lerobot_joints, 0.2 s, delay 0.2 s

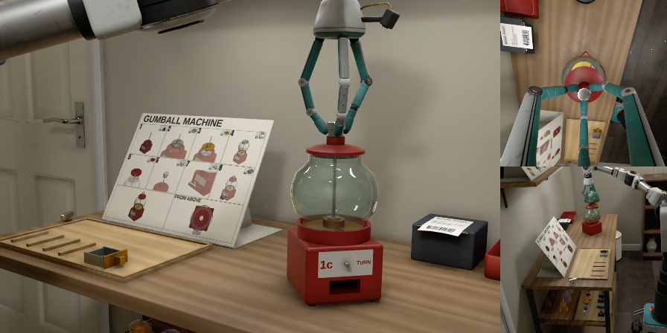R joints 120 51 -101 44 -86 107 9, 638 -502 279, 0 0 -100, -96 29 0, 22, tips 0 -17 198, 15 9 199, -15 9 199. Torso joints 279. Base. Camera -155 -1017 359, 74 65 -15, 66 -75 0
{"j1.pos": 120.0, "j2.pos": 51.3, "j3.pos": -100.8, "j4.pos": 44.3, "j5.pos": -85.8, "j6.pos": 106.6, "j7.pos": 8.9, "grip.pos": 13, "thumb_x.pos": 0.0, "thumb_y.pos": -17.4, "thumb_z.pos": 198.1, "index_x.pos": 15.3, "index_y.pos": 9.3, "index_z.pos": 198.9, "middle_x.pos": -14.8, "middle_y.pos": 9.5, "middle_z.pos": 199.0, "t1.pos": 279.3, "forward.pos": 0.0, "left.pos": 0.0, "turn_left.pos": 0.0}

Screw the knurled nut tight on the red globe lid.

{"j1.pos": 119.9, "j2.pos": 51.2, "j3.pos": -100.2, "j4.pos": 44.1, "j5.pos": -86.3, "j6.pos": 106.9, "j7.pos": 66.1, "grip.pos": 4, "thumb_x.pos": 0.0, "thumb_y.pos": -8.4, "thumb_z.pos": 195.3, "index_x.pos": -0.2, "index_y.pos": 0.8, "index_z.pos": 193.2, "middle_x.pos": -0.2, "middle_y.pos": -0.9, "middle_z.pos": 193.1, "t1.pos": 279.5, "forward.pos": 0.0, "left.pos": 0.0, "turn_left.pos": 0.0}
